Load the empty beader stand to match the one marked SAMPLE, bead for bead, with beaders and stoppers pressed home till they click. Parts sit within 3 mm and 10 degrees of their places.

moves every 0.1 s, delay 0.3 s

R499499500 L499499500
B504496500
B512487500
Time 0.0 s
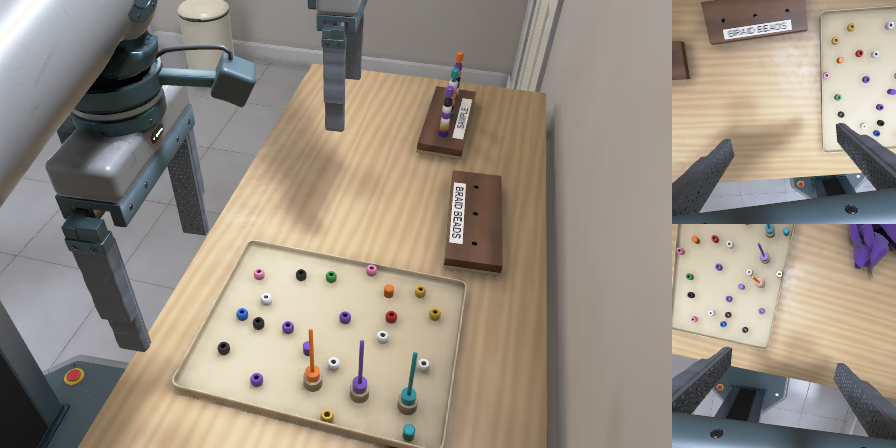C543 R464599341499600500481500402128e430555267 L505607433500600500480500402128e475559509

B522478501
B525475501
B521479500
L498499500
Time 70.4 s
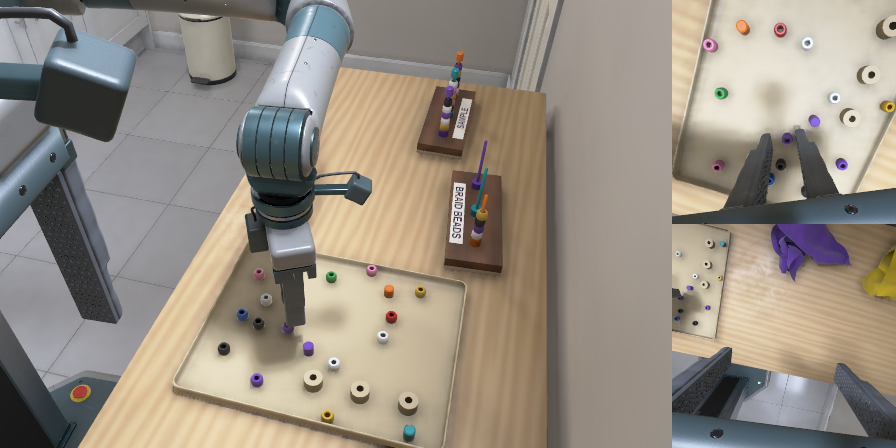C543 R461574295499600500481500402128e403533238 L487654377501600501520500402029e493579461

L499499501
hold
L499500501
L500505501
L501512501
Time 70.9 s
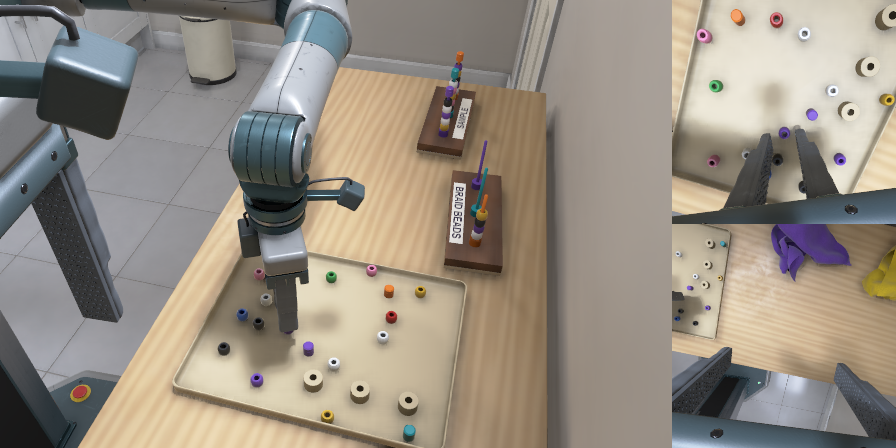C543 R461574295499600500481500402128e403533238 L485655376500600500520500402029e493580460

L501516501
L501517501
L500513501
L500509501
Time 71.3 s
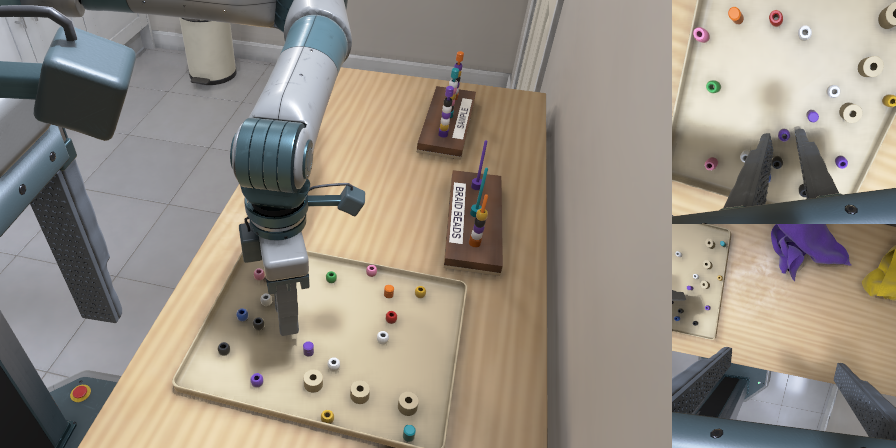C543 R461574295499600500481500402128e403533238 L485657376500600501520501402029e493581460

L500504501
hold
hold
L499499501500500500471
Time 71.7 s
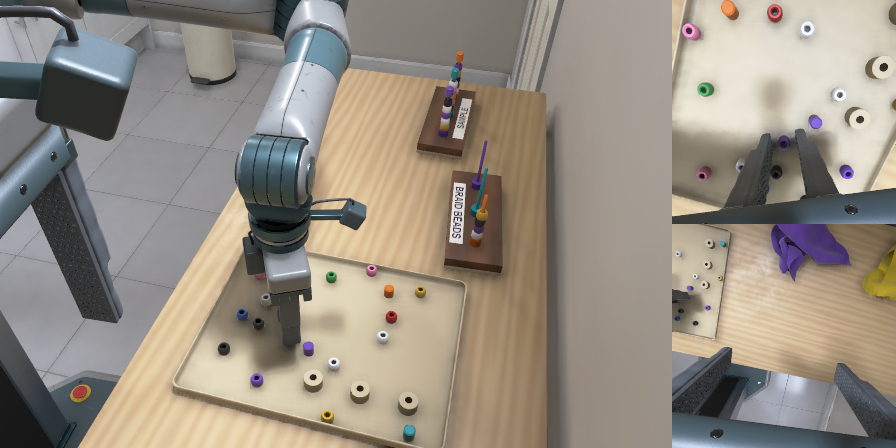C543 R461574295499600500481500402128e403533238 L486662376500600500520500402029e492584460

hold
hold
hold
hold
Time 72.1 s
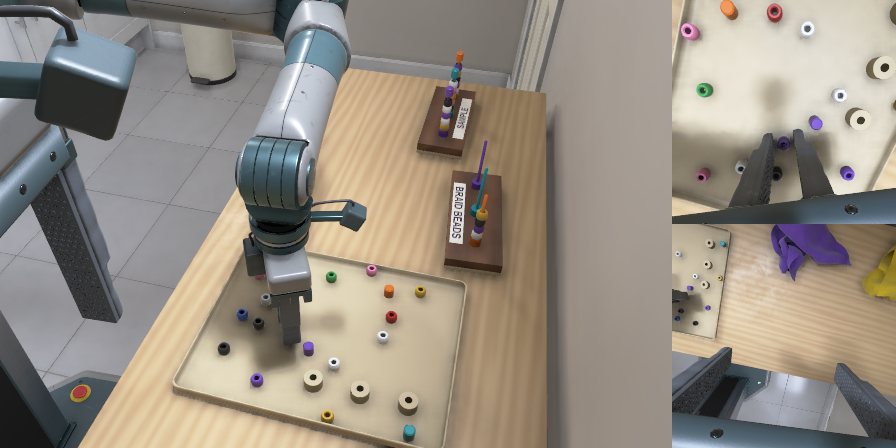C543 R461574295499600500481500402128e403533238 L486662376500600500520500402014e492584460

hold
L499489502
L501478503
L513468510
L527466517
L541469525
L550472529
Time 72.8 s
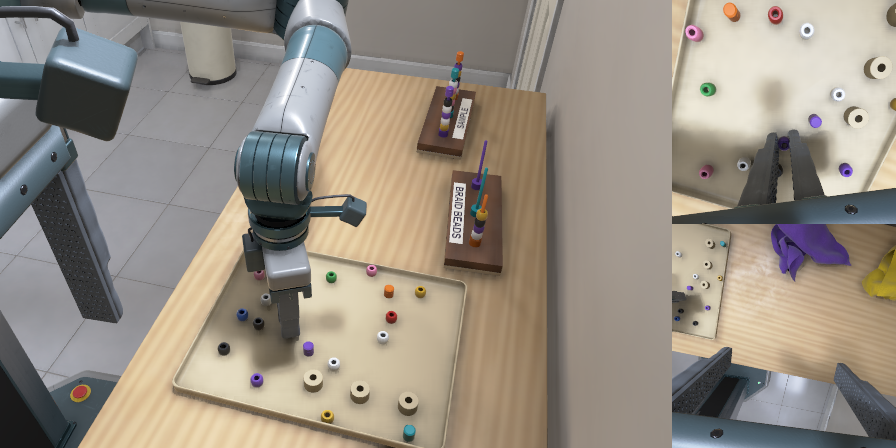C543 R461574295499600500481500402128e403533238 L486659376500600500519500402014e492582460

L554474531
L556475531
L556476531
L557475532
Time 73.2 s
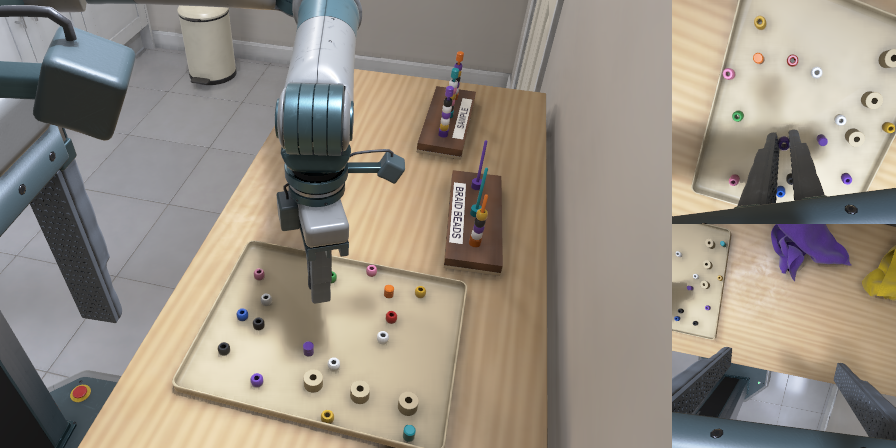C543 R461574295499600500481500402128e403533238 L499648383500600500519500402014e492575467

L557476533e499483507
L556476533
L556476533
L557476532
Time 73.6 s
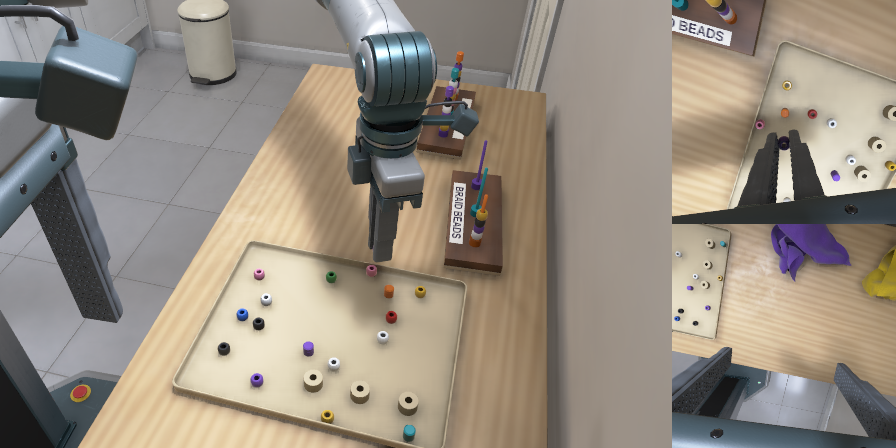C543 R461574295499600500481500402128e403533238 L519640394499600500519500402014e491570473

L558478532
L555482530
L541488523
L523493514
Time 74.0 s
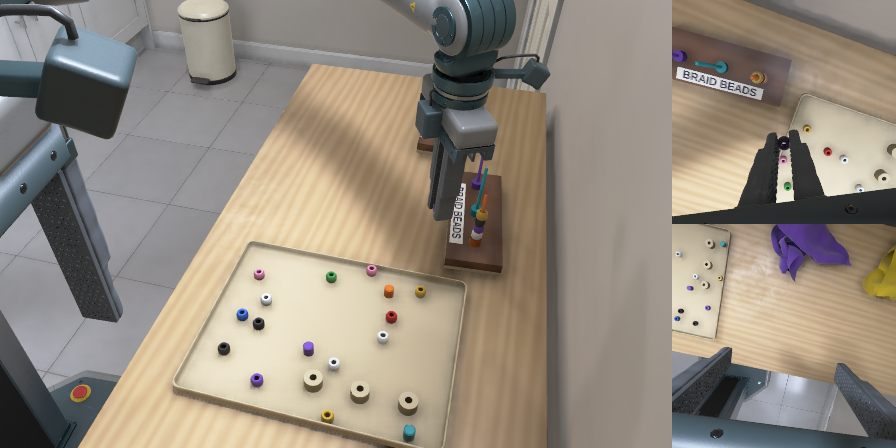C543 R461574295499600500481500402128e403533238 L540632405499600500519500402014e491564474

L509497506
hold
hold
hold
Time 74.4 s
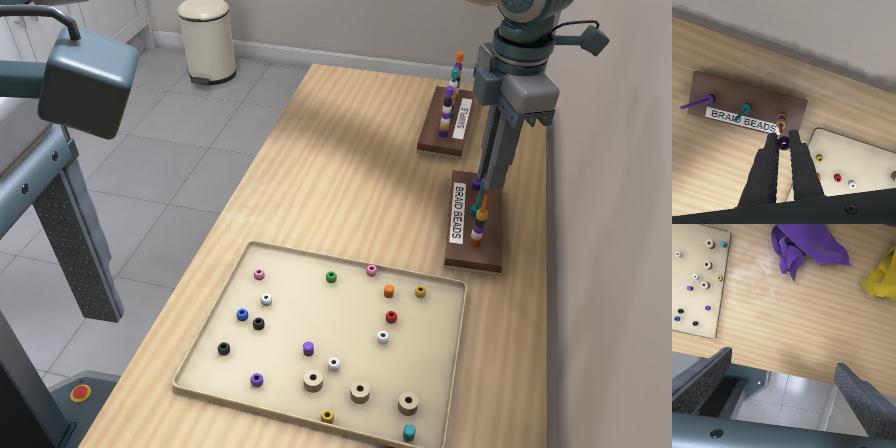C543 R461574295499600500481500402128e403533238 L556627413499600500520500402014e492562469

hold
hold
L497509501
L496518502
L496522502
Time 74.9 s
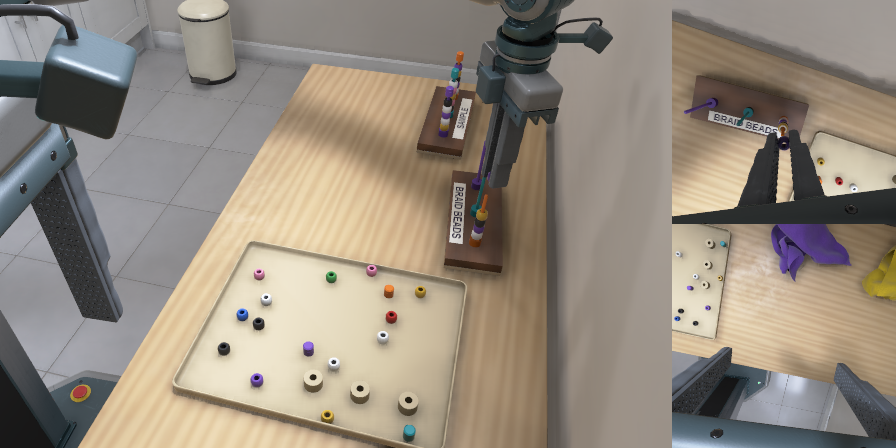C543 R461574295499600500481500402128e403533238 L557627413500600501520500402014e492562469

L497521502
L498522501
L497525501
L497520501
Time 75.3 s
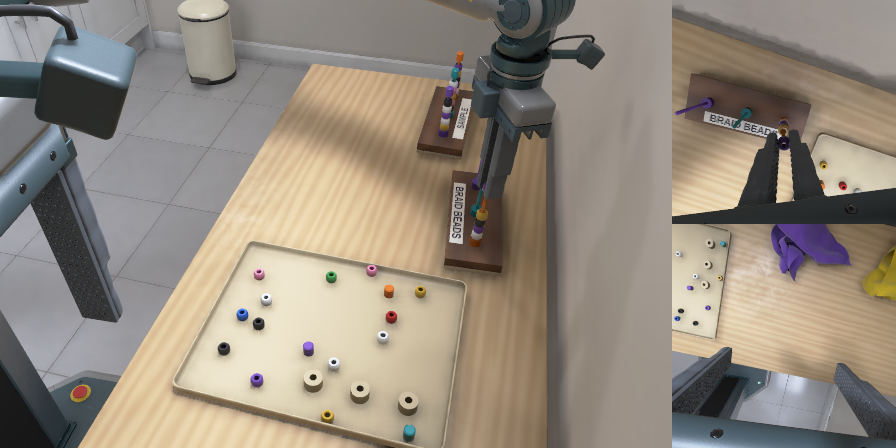C543 R461574295499600500481500402128e403533238 L556632413500600501520501402014e492564470

L498512501500500500515
L499505501
hold
hold
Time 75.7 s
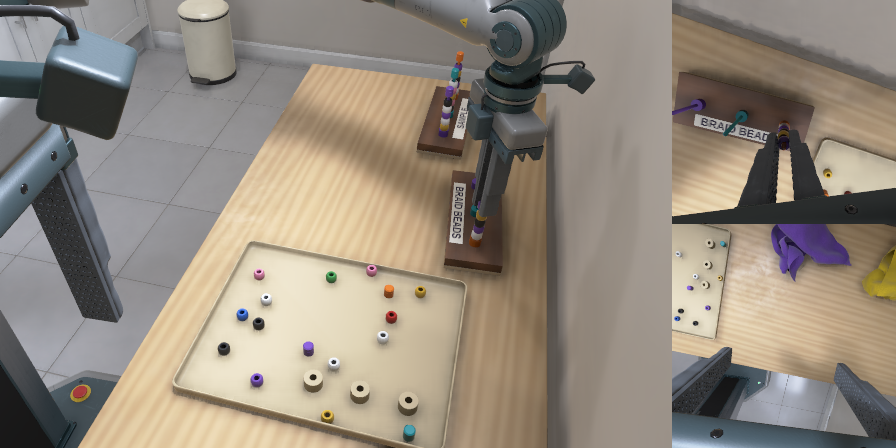C543 R461574295499600500481500402128e403533238 L555640413500600501520501402014e492569470

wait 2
L499494501
L499489501
L498479501
L496474500
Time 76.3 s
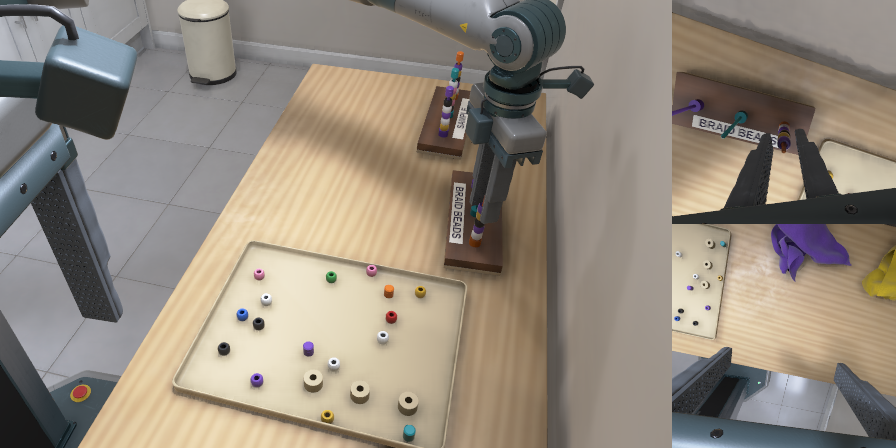C543 R461574295499600500481500402128e403533238 L556641413500600501520501402029e492570470

L485479493
L472491484
L459510476
L453524472
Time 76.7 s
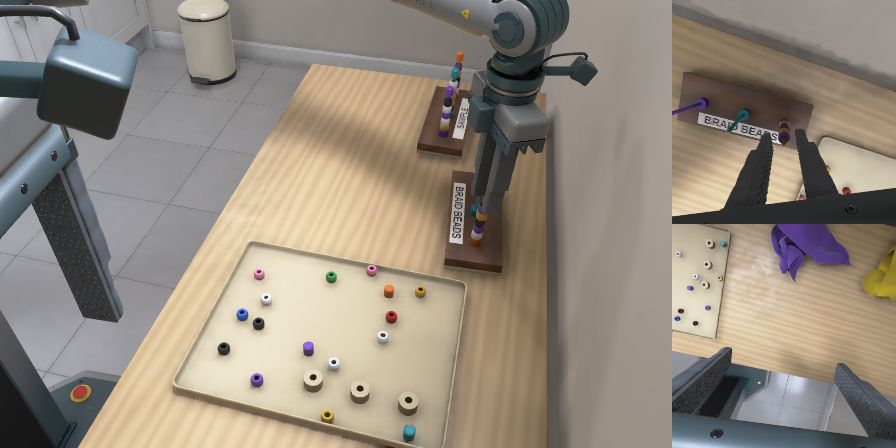C543 R461574295499600500481500402128e403533238 L555636413500600501520501402029e492567470

L450533471
L450536471
L450537470
L453535471
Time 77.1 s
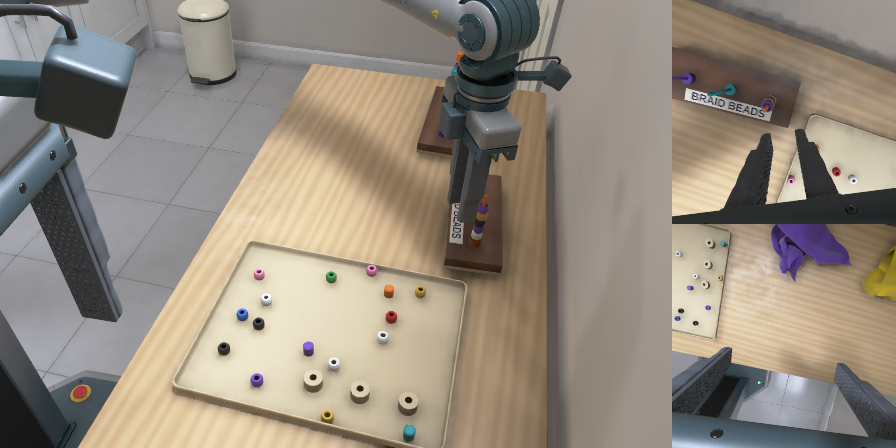C543 R461574295499600500481500402128e403533238 L543637406500600501520501402029e492567473

L465525478
L479514487
hold
L496501499499500500500
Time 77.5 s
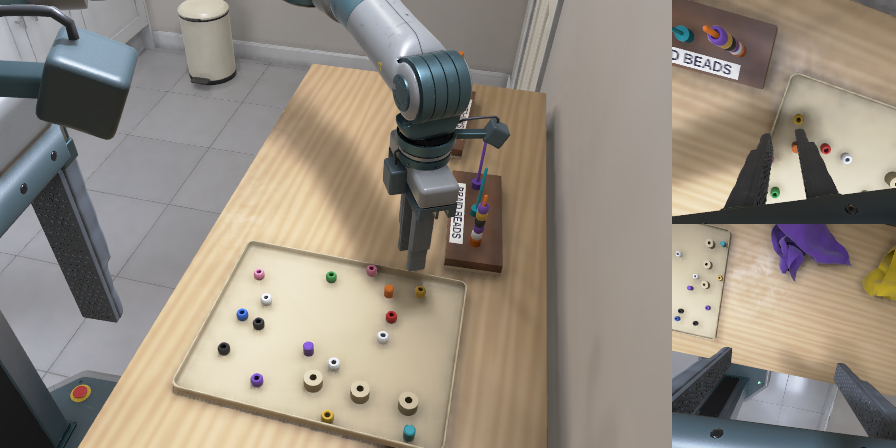C543 R461574295499600500481500402128e403533238 L526650396500600501520501402029e491575472

hold
hold
hold
L499505501
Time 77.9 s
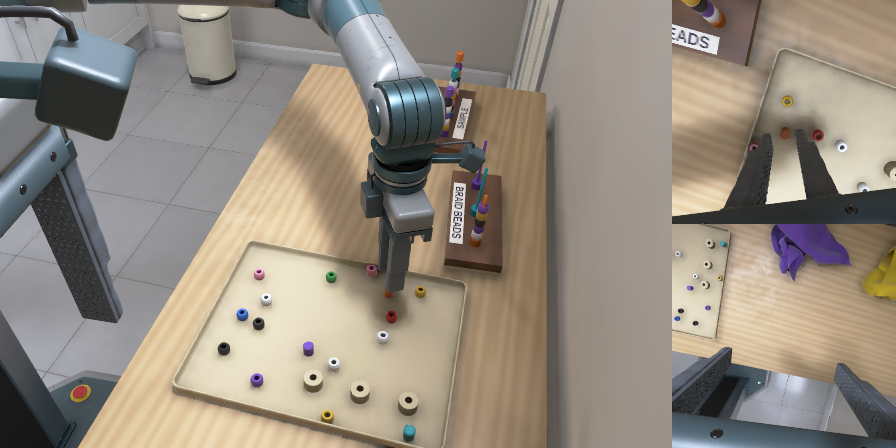C543 R461574295499600500481500402128e403533238 L521654392500600501520501402029e492577471

L500511500
L500518500
L500519500
L499515501
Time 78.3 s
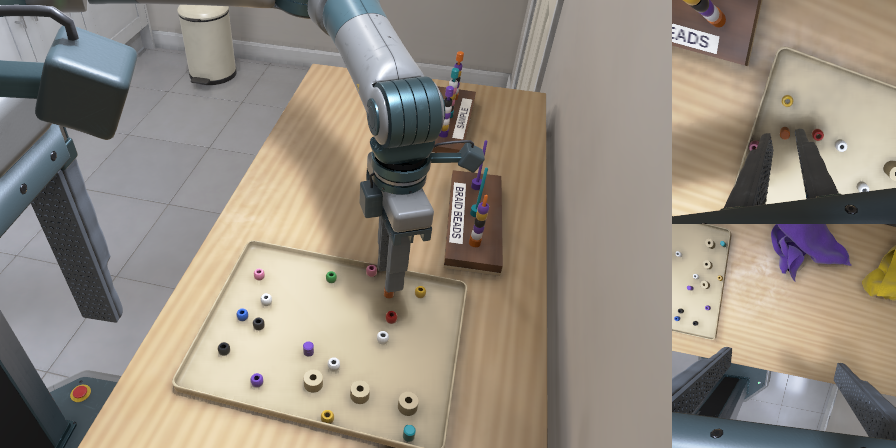C543 R461574295499600500481500402128e403533238 L521654392500600500520500402029e491577471

L499509501
L499504501
hold
hold
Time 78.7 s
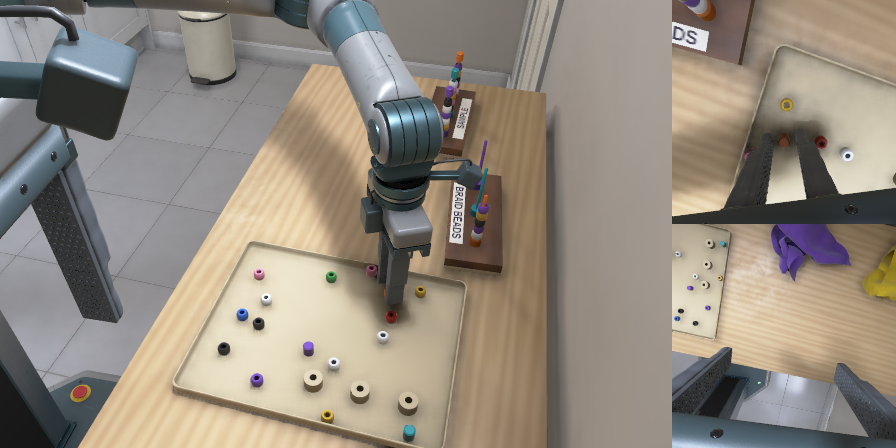C543 R461574295499600500481500402128e403533238 L521661392500600500520500402029e491581470

L499499501500500500471
hold
hold
hold
